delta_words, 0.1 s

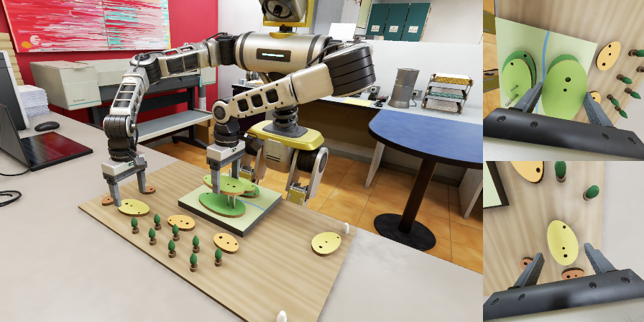R -306 437 664, 0 100 0, -48 0 -88, 78. L -28 380 657, 0 100 0, -57 0 -82, 76. Base. Camera 496, 2 43 90, 100 -4 0

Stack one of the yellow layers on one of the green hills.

R down 2 tipaway 0 L down 1 close 10 B500500500
